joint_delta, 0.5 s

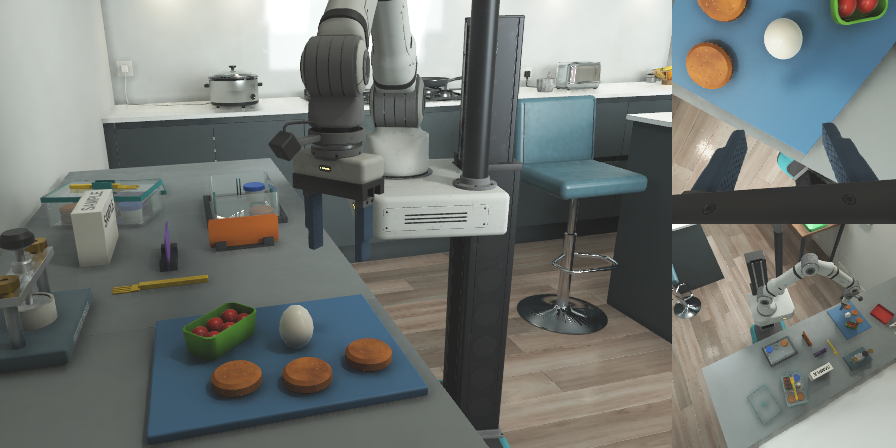R joints -73 39 86 0 55 25, 240 578 124, 0 0 -100, 74 -67 0, 66. Torso joints 552. Base. Camera 291 1267 383, -7 -95 -32, -100 7 -2

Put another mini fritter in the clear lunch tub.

R458639283498577520504 B500500500
